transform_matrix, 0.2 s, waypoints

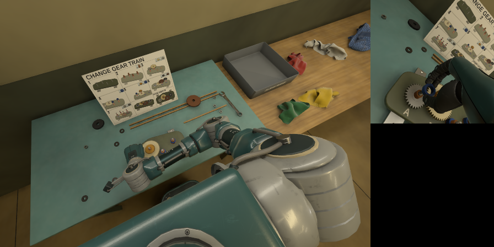R 350 111 945, 13 0 -99, 99 7 13, 20, tips 15 28 124, 24 62 126, 6 63 125, -10 43 56, -22 42 51. Base. Camera 109 -29 1615, 40 -19 -90, -43 -90 0
matrix: -0.071 0.989 0.128 0.350 0.997 0.072 -0.003 0.111 -0.012 0.128 -0.992 0.945; gripper: 0.020; thumb: 0.015 0.028 0.124; index: 0.024 0.062 0.126; middle: 0.006 0.063 0.125; ring: -0.010 0.043 0.056; little: -0.022 0.042 0.051
base: 0.000 0.000 0.000

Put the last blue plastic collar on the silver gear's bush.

matrix: -0.079 0.989 0.124 0.346 0.997 0.080 -0.002 0.114 -0.012 0.123 -0.992 0.943; gripper: 0.005; thumb: 0.018 0.045 0.119; index: 0.022 0.053 0.123; middle: 0.006 0.056 0.122; little: -0.021 0.041 0.052
